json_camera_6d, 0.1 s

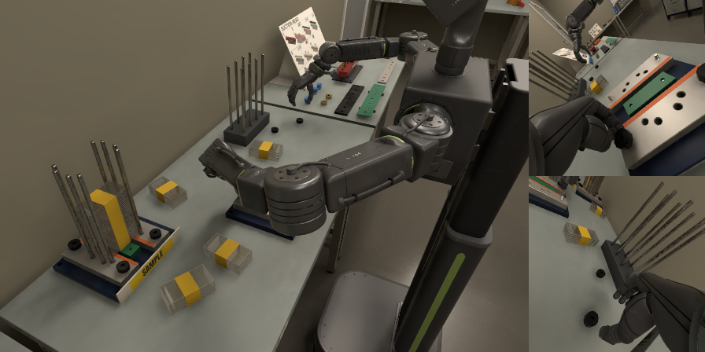R 141 -281 1359, -1 80 61, -97 14 -20, 45, tips 13 11 105, 17 69 105, 3 69 105, -11 69 102, -23 71 91. L -59 46 986, -1 79 61, -37 57 -74, 0, tips 2 -50 95, 17 -49 105, 6 -48 105, -8 -35 48, -18 -35 43. Base. Camera 691, 1 -79 -61
{"right": {"position": [0.141, -0.281, 1.359], "rotation": [0.247, 0.589, -0.770, -0.969, 0.142, -0.202], "gripper": 0.045, "thumb": [0.013, 0.011, 0.105], "index": [0.017, 0.069, 0.105], "middle": [0.003, 0.069, 0.105], "ring": [-0.011, 0.069, 0.102], "little": [-0.023, 0.071, 0.091]}, "left": {"position": [-0.059, 0.046, 0.986], "rotation": [0.930, 0.234, -0.284, -0.368, 0.566, -0.738], "gripper": 0.000, "thumb": [0.002, -0.050, 0.095], "index": [0.017, -0.049, 0.105], "middle": [0.006, -0.048, 0.105], "ring": [-0.008, -0.035, 0.048], "little": [-0.018, -0.035, 0.043]}, "base": [0.000, 0.000, 0.000]}

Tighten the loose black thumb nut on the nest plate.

{"right": {"position": [0.141, -0.281, 1.357], "rotation": [0.247, 0.591, -0.768, -0.969, 0.143, -0.201], "gripper": 0.045, "thumb": [0.013, 0.010, 0.105], "index": [0.017, 0.069, 0.105], "middle": [0.003, 0.068, 0.105], "ring": [-0.011, 0.070, 0.102], "little": [-0.023, 0.071, 0.091]}, "left": {"position": [-0.060, 0.050, 0.982], "rotation": [0.931, 0.229, -0.284, -0.365, 0.565, -0.740], "gripper": 0.031, "thumb": [0.010, -0.016, 0.104], "index": [0.019, -0.063, 0.105], "middle": [0.006, -0.063, 0.105], "ring": [-0.008, -0.034, 0.053], "little": [-0.018, -0.033, 0.047]}, "base": [0.000, 0.000, 0.000]}
